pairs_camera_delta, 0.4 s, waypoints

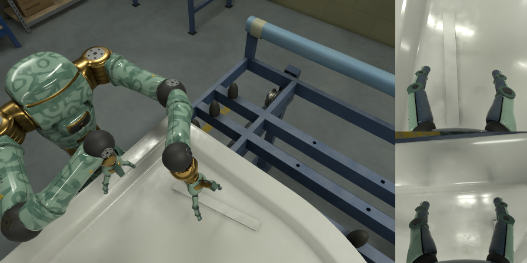R -213 129 750, 3 58 81, 65 -63 42, 83, tips 0 -50 96, 0 49 97. L 31 181 703, 44 72 54, -56 69 -46, 83, tips 0 49 96, 0 -47 97. Camera 1647, -3 -58 -82

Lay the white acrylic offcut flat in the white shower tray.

R: position x=+0 y=+0 z=+0 | L: position x=+7 y=+10 z=+37 rotation rx=+4.4 ry=-8.8 rz=+1.6 grip=-36 thumb thumb_x=+0 thumb_y=-20 thumb_z=-11 index index_x=+0 index_y=+21 index_z=-12
